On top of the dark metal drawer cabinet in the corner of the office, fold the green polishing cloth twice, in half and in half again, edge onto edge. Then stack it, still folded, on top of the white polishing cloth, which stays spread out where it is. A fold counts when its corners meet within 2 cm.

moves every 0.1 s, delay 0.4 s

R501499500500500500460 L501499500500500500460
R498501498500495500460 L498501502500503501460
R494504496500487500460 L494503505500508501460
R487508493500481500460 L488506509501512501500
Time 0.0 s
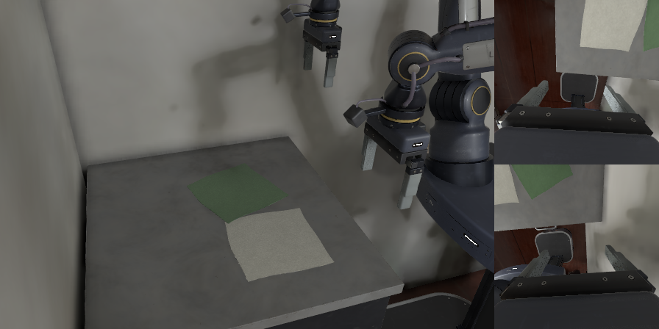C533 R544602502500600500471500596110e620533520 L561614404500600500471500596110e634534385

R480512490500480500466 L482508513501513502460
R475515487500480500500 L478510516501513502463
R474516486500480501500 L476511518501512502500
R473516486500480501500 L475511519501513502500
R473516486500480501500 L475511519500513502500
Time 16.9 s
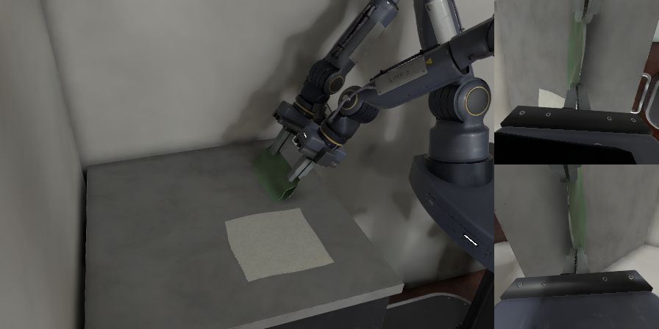C533 R519648487447583484420444476003e596538511 L528648457443582499579556524002e613550428

R507503501 L507502501
hold
hold
hold
hold
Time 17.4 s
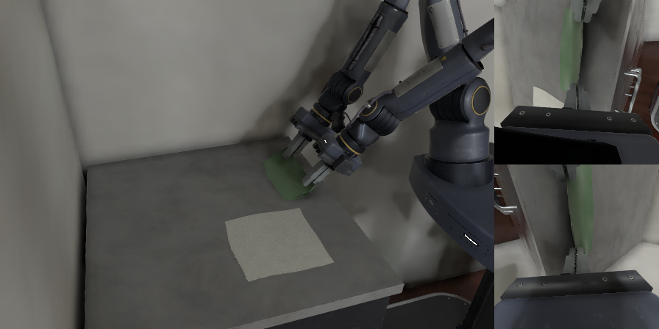C533 R527653489440578482425437478003e596537505 L536653460436577497574563523002e625551443

hold
hold
L500499500
hold
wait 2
R501499500500500500515 L501499499501500500515
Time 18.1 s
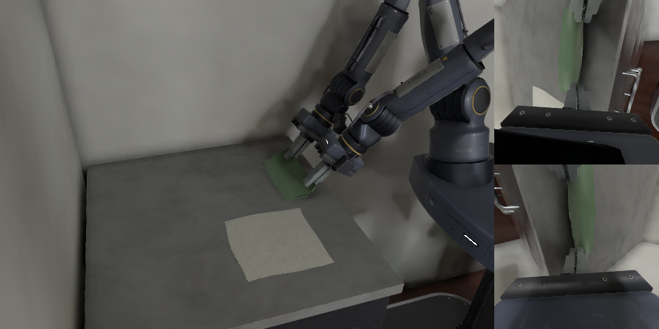C533 R528654489440578482425437478003e596537505 L537653460436577497574563523002e625551444

hold
hold
hold
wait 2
R505497500 L505498501
R511495502 L510496502
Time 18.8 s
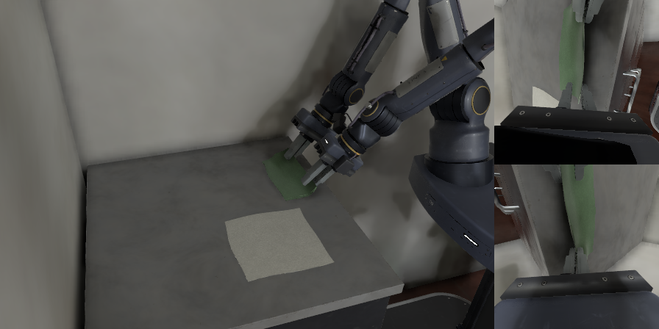C533 R527654490440578482425438478004e596537505 L536653460436577497574563523017e625551444

R516492503 L516492504
R519488505 L519488505
R515487503499504499500 L520482497500498499500
R507489502497510496500 L520477482502495496500
R499492499496515493500 L518473470503493493500
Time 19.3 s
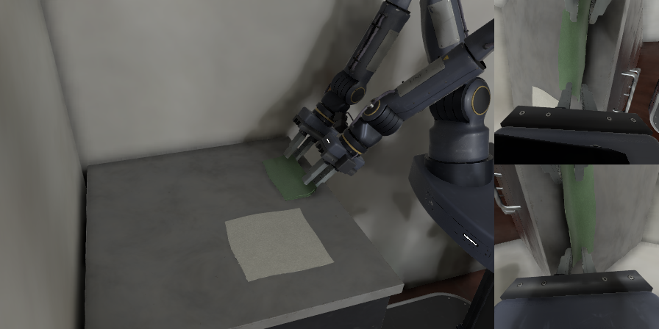C533 R529653490440578482425437478018e598536506 L538653461436577497574563523017e626551444

R496492498496517492500 L517472466503492492500
R496492498496517492500 L518473466503492492500
R497492499496517492500 L520476465503492492500
R496493499496517492500 L521478464503492492540
R495494498496517492500 L521481462503492493540
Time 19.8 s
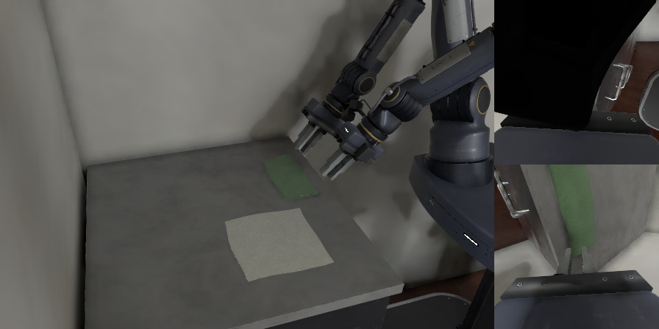C533 R534648492442581486420441490018e607533507 L548643456440580495576559529017e632541433

R494495499496517492500 L521483462503492493540
R494496499496517492500 L521484461503492492540
R494497499496517492535 L522484462503492492540
R493498498496517492500 L522484462503491492540
R493499498496516493500 L521484462503491492538
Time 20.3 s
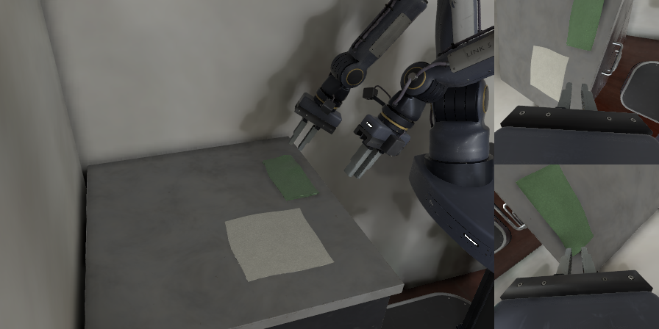C533 R531644491452588497414454520018e608532499 L558631437452588493578546543017e638532408

R493501499496517493500e486506483 L521484461503492492500
R494503499496517492500e485507483 L521484462503492493500
R494503499496516492500e484508485 L521484462503492493500
R495504499495516492500e484509488 L521484462503492492500
R496505499495517493500e483509489 L521484462503492492500
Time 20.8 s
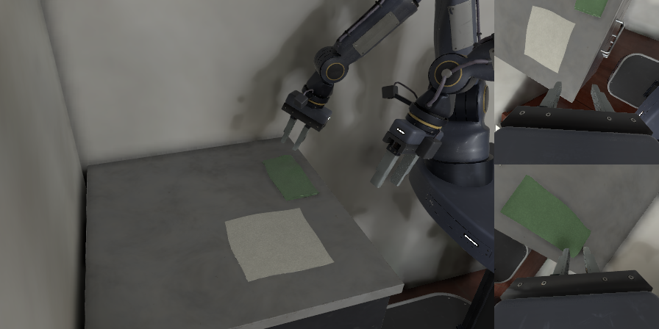C533 R527643490466594503419469549033e604533491 L569623417466594492576532557057e649529390

R496506500496517492500e483510490 L521484462503492492500
R496506500496517492500 L521484463503492493500
R497506500496517492500 L519486468502492493500
R498505500496517493500 L516488473502492492500
R499505500496517493500 L512491479503492492500
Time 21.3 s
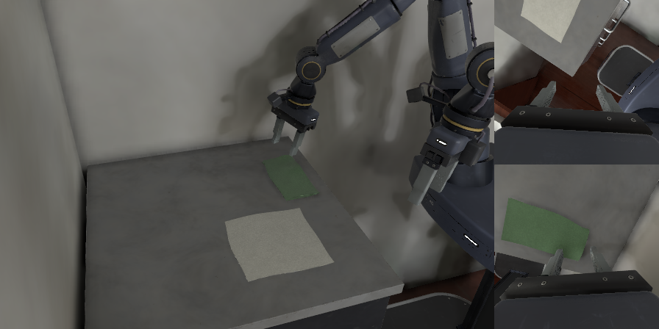C533 R524646490481598503435485574053e595537484 L579615397480598494570518569079e661531377

R499503500495517492500 L508493485503492492500
R500501500496513494500 L506496491502493494500
hold
hold
R501499501500500500500
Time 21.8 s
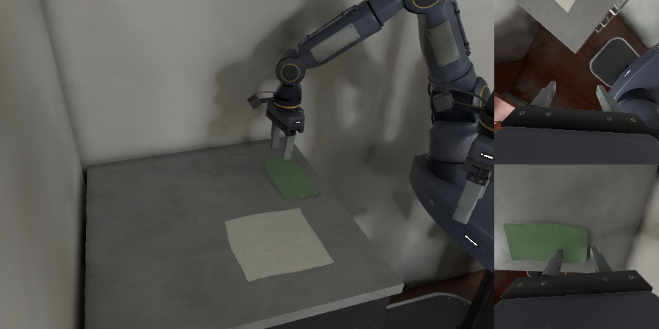C533 R522649489495600500460498592053e587543480 L588608382494600498561505579079e668532372

hold
hold
hold
hold
R501500501
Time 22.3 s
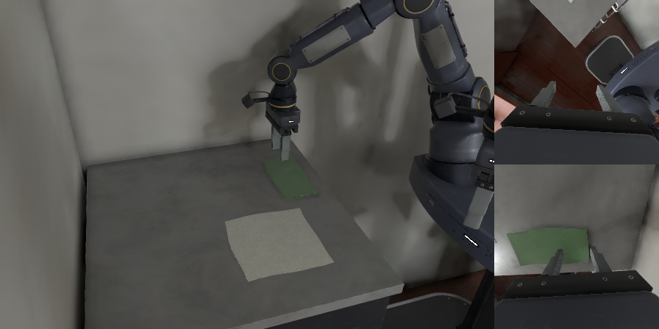C533 R522649489501600497471503596053e584545480 L590607379499600500556500583079e666532373

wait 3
R500506502
R500512503
R500516503 L500500501
R501514502
R501511501
R501507500
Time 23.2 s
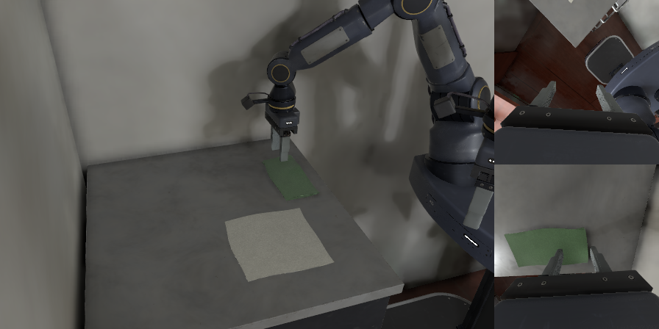C533 R522651490501600497471503596053e584545480 L590607379499600500556500583079e666532373

hold
hold
hold
hold
R501502500
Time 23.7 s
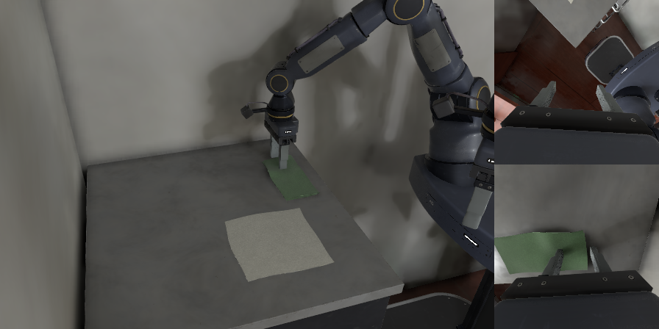C533 R522657491501600497471504596053e580548480 L589607380499600500556500583079e666532373

R501503500500500500491
R501503498
R502503496499500499483
R502503495
R503503493499500499475
R504503492
R504503495498500499490
R503503496
R503503497498500499490 L501499501
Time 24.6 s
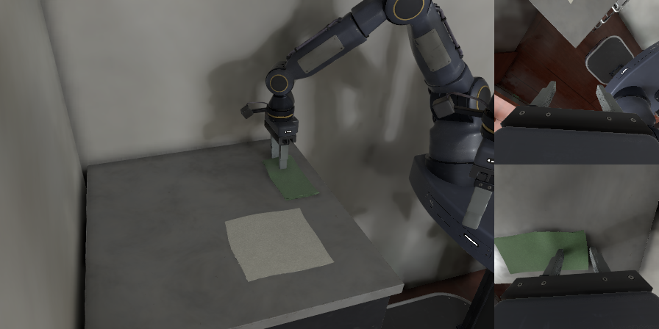C533 R522657490501600496471504596043e580548480 L589607380499600500556500583079e666532373

R503503495497500499490
R503503496496500499494
R503503496496500498494
R503503497496500498500
R503503497
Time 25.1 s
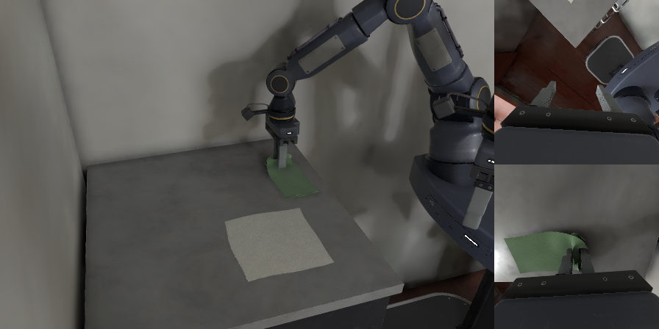C533 R522657487502600493471507596011e580548480 L589607379499600500556500583079e666532373

hold
R502503499500500500490
hold
hold
R502495499506500501500
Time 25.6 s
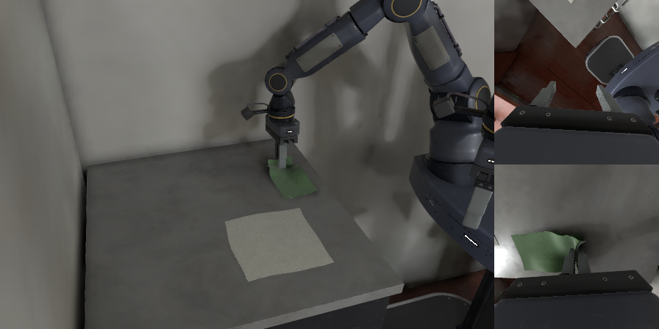C533 R523657485504599487472514595005e580548483 L589607380499600500556500583079e666532373

R503490498511500502500
R503482494514500503500
R503476493515500504500
R504473490515500505500
R505474487516500505500
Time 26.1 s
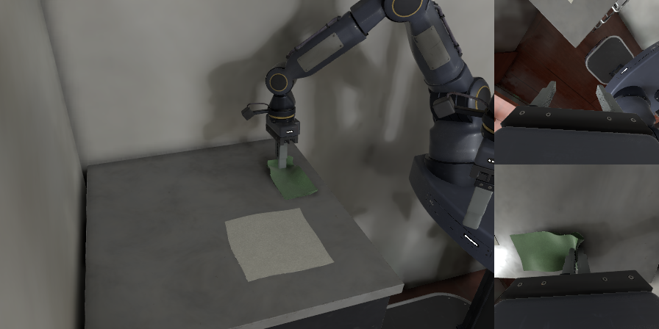C533 R523656485503599489472511595004e581547482 L589607380499600500556500583079e666532373

R506478484516500504500
R507483480517500504500
R508490478517500505500
R508496478516500505500e521518455
R507504479514500504500
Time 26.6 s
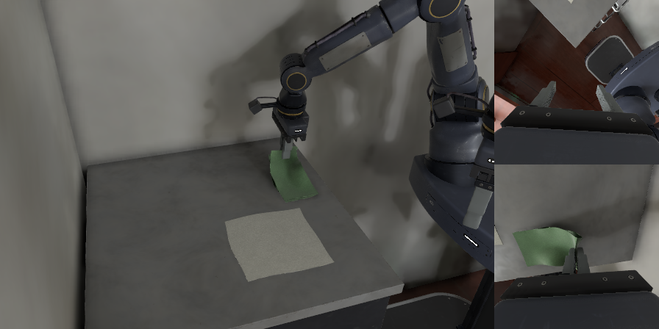C533 R525645481496599515472484595004e593544467 L589607380499600500556500583079e666532373

R506511482512500503500
R505516485509500503500
R505517489505500502500
R504519493499500500500
R502519497495500498500
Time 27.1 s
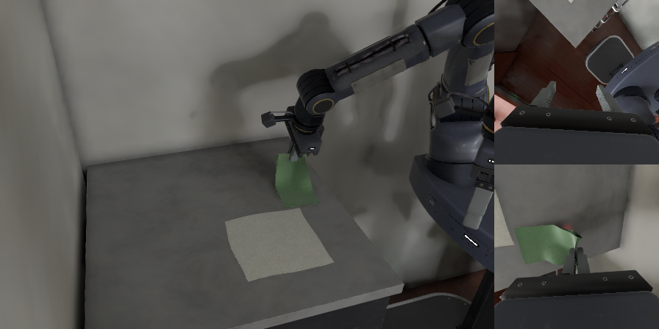C533 R528641469488590543474456586004e604550445 L589607379499600500556500583079e666532373

R501517500491500497500
R501513501490500497500
R500507501493500499500
hold
R501503502499500500500
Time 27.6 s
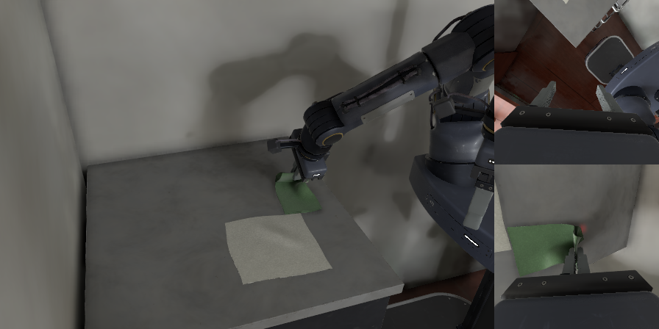C533 R530650464487587548475450583004e604557438 L589607379499600500556500583079e666532373

hold
R502501501
hold
hold
hold
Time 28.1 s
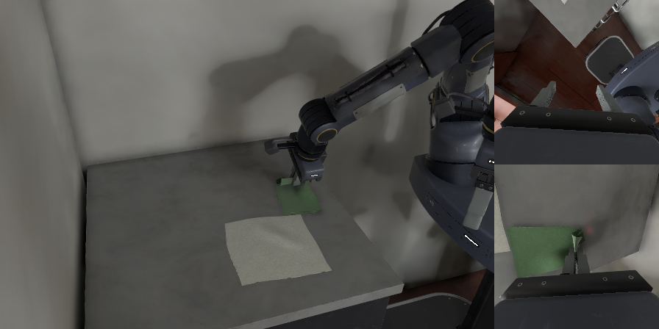C533 R530653464489591539474459587004e601555442 L589607379499600500556500583079e666532373

R500495505498499499500 L497502508503500505500
R499488508495499499500 L493505518507500510500
R499479509492500498500 L488509530509500512500
R500472506490500497500 L484512538508500512460
R500467502488500496500 L480515543508500512460
R501466498487500496500e504480532 L479515546508499513460
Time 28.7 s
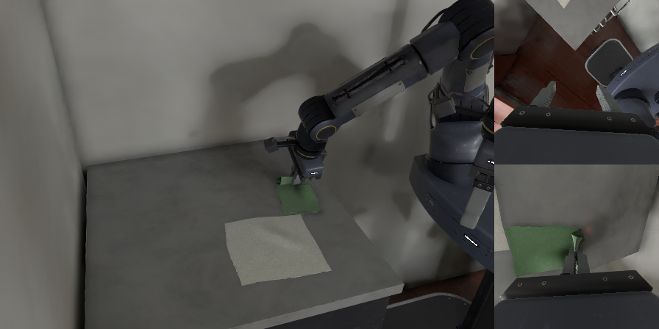C533 R530652465489592537473461588004e601554443 L588608381495600503556500583079e667532373

R502467496486500496500e503483530 L479516548509499513500
R502472496486500496500 L479516548509500513460
R501484500488500496500 L478516548509500513460
R500497505491500497500 L479516546508500513500
R497508511494500498500 L479516546509500513500
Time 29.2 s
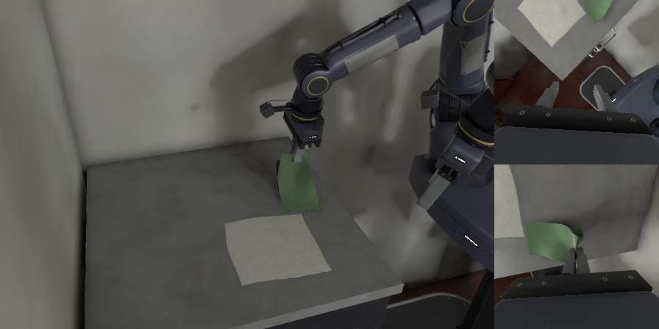C533 R529637465495598518471481594004e601543459 L578615402473595517556501583061e666532373

R496516518496500499500 L479516547509500513500
R495521521497500499500 L479516546509500513500
R494522523497501499500 L479516546508500513500
R494521522 L477519544508499513500
R495518520498500500500 L475522542509500513500
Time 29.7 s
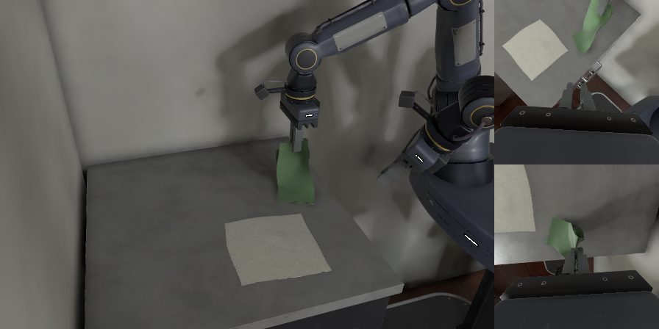C533 R529633468500600501471499596004e599539471 L567624426453583531555500583014e654530381

R497513516 L472527534509500512500
R497509512 L469530528509500512500
R499505507 L471530523509500513500
L476525517508500512500
L483519512
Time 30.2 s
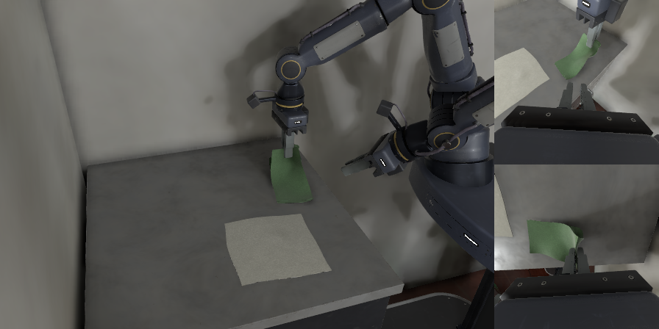C533 R525644479502600496471504596004e590542476 L554635449436565542555500584014e631534393

L488513509502500503500
L494506504
hold
hold
L501499500
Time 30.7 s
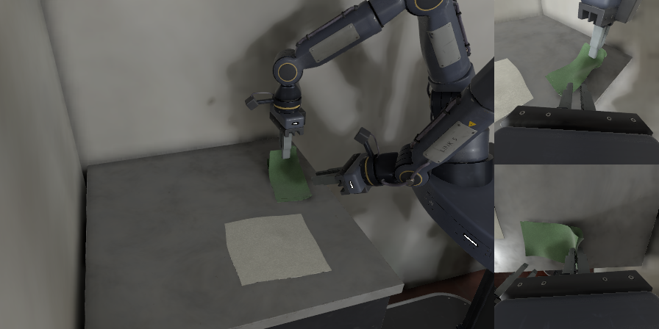C533 R524646482502600496471504596004e588543477 L540648459426548548555500584014e605550400

hold
L499500498
L498501496
L497501496
L497501496
L497501496
L497501496
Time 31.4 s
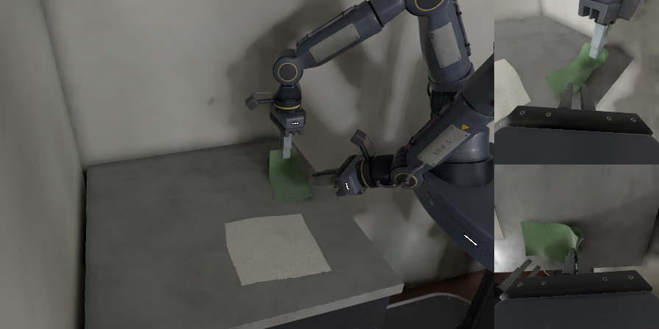C533 R525646482502600496471504596004e588543477 L539649459426547548554500584014e603552400

L497501496
L497501496
L497501496
L497502496
L498503496
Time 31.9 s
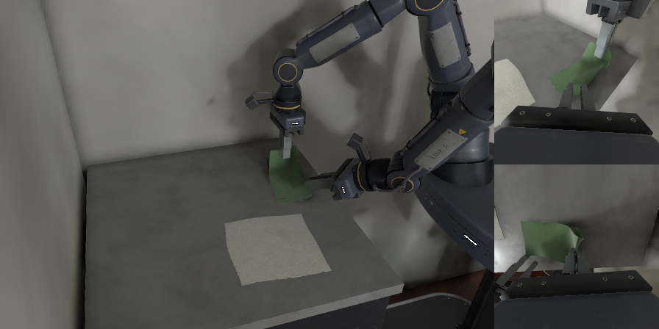C533 R524646482502600496471504596004e588543477 L537650457426547548554500584014e602553399

L499504498
L500505499
L500505499
L500505499
L501504499
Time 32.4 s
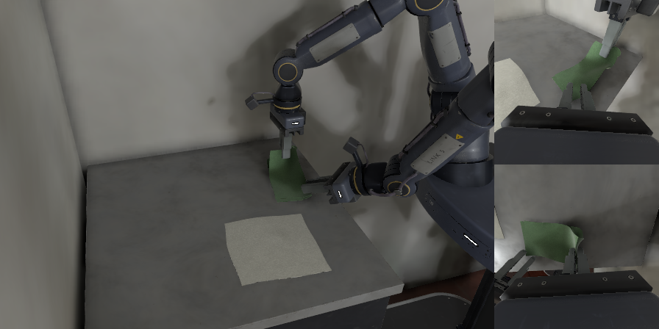C533 R524646482502600496471504596004e588543477 L535651455426547548554500584014e600555397

L501504500
L501504500
L502504500
L501499499
hold
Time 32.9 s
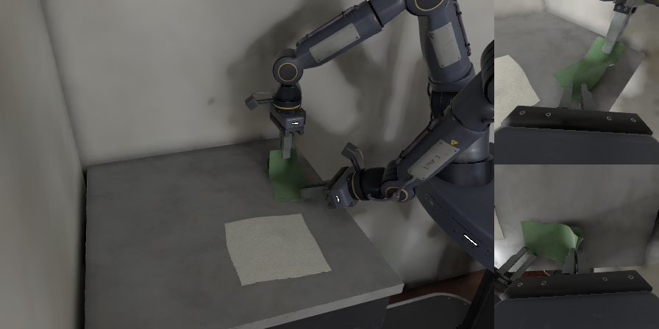C533 R524646482502600496471504596004e588543477 L534654455426547548554500584014e598557397

L501500500
hold
hold
hold
R501495495503502501500
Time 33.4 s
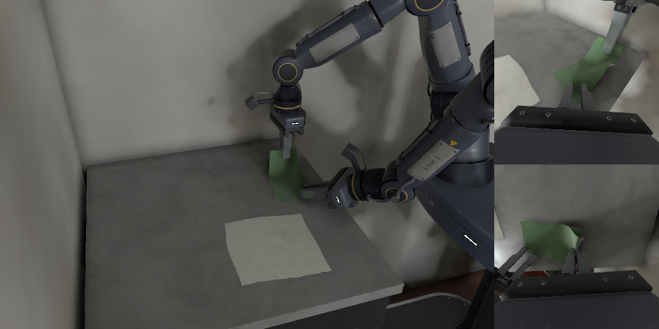C533 R524646482502600496471504596004e588543477 L534654455426547548554500584014e598557397

R500492490505504502500 L502500500
R501489487507504502500
R502488486508504502500
R504489484509505502500
R504492482509505502500
R504496481509505502500
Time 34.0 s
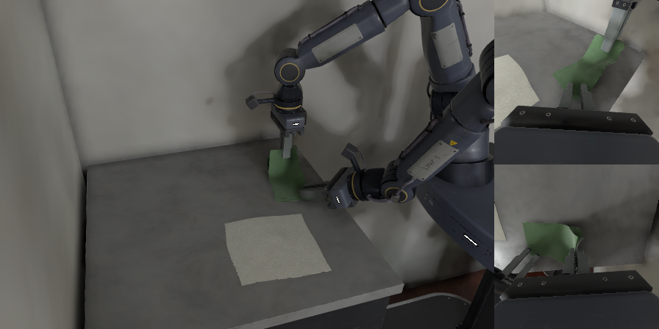C533 R524645480500600500474500596004e590543474 L534654455426547548554500584014e598557397

R504500482509504502500
R504503482508503502500
R504506483507501501500
R503510486505500501500
R502513489503500501500
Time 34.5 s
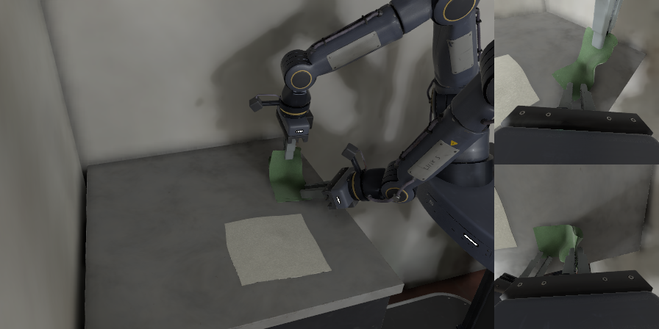C533 R525641471497599516482484597004e596544462 L534654455426547548554500584014e598557397

R502514491
R502514493
R502514496
R502513498
R502508498e498507493
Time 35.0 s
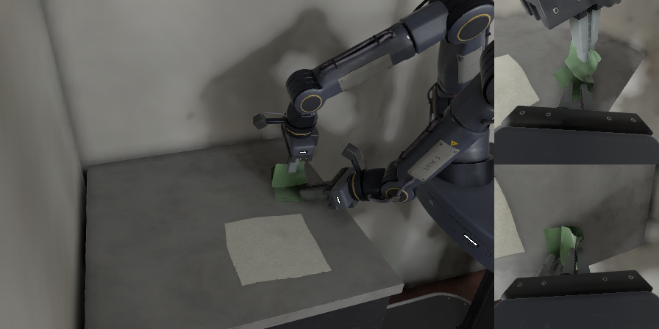C533 R527645463496596527485473595004e598549451 L534654455426547548554500584014e598557397

R502504498e499505495
Re499502498 L500500501
hold
R502499499
R502492501499501499500
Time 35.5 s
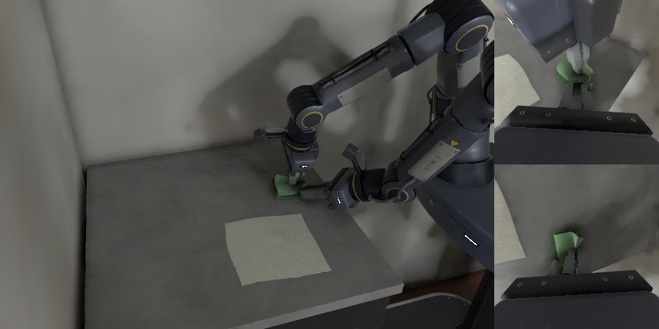C533 R527651461495596527485472595004e596553448 L535654454426547548554500584014e598557397

R502484504498501499500
R501480509496501499500
R499480514495501500500
R498484518493500499500
R498489521492500499500
